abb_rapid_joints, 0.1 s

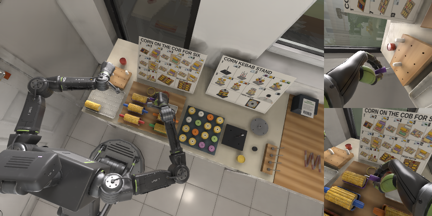R joints 50 58 -52 100 73 -49 43, 546 -215 108, 0 52 -85, 100 3 1, 9, tips 16 34 124, 24 60 125, 7 56 125, -11 43 56, -22 42 51. L joints 90 19 -99 85 36 -87 47, 621 136 143, 18 63 -76, -98 21 -5, 12, tips 15 -34 124, 24 -62 125, 7 -60 125, -10 -41 57, -22 -42 52. Torso joints 350. Base. Camera 241 -380 1159, 25 9 -96, 33 -94 0
T_ROB_R: MoveAbsJ [50.4,57.8,-51.7,99.9,72.7,-48.7,42.5], vmax, fine, tool0;
T_ROB_R: g_MoveTo 9.4;
T_ROB_R: Set_thumb [16.1,33.9,123.9];
T_ROB_R: Set_index [23.9,60.3,125.4];
T_ROB_R: Set_middle [6.6,56.3,124.7];
T_ROB_R: Set_ring [-10.6,42.8,55.6];
T_ROB_R: Set_little [-22.1,41.9,51.1];
T_ROB_L: MoveAbsJ [90.0,18.9,-99.5,84.7,35.7,-86.9,47.0], vmax, fine, tool0;
T_ROB_L: g_MoveTo 11.5;
T_ROB_L: Set_thumb [15.0,-34.4,123.9];
T_ROB_L: Set_index [24.0,-61.7,125.2];
T_ROB_L: Set_middle [6.7,-60.2,125.2];
T_ROB_L: Set_ring [-10.2,-41.4,56.9];
T_ROB_L: Set_little [-21.7,-41.6,51.6];
Set_torso [349.6];
Set_base [0.0,0.0,0.0];

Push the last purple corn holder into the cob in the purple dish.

T_ROB_R: MoveAbsJ [50.4,57.8,-52.2,99.7,72.6,-48.0,42.5], vmax, fine, tool0;
T_ROB_R: g_MoveTo 0.0;
T_ROB_R: Set_thumb [19.4,45.9,120.0];
T_ROB_R: Set_index [22.2,51.0,122.5];
T_ROB_R: Set_middle [6.1,52.9,122.9];
T_ROB_R: Set_ring [-10.8,43.1,55.2];
T_ROB_R: Set_little [-21.4,41.1,51.8];
T_ROB_L: MoveAbsJ [88.6,20.6,-95.2,87.2,38.4,-85.4,51.2], vmax, fine, tool0;
T_ROB_L: g_MoveTo 0.0;
T_ROB_L: Set_thumb [16.1,-46.1,120.4];
T_ROB_L: Set_index [22.7,-55.5,123.1];
T_ROB_L: Set_middle [6.4,-55.8,123.1];
T_ROB_L: Set_ring [-10.4,-41.5,56.8];
T_ROB_L: Set_little [-21.2,-41.2,51.8];
Set_torso [353.7];
Set_base [-0.1,-0.1,0.0];
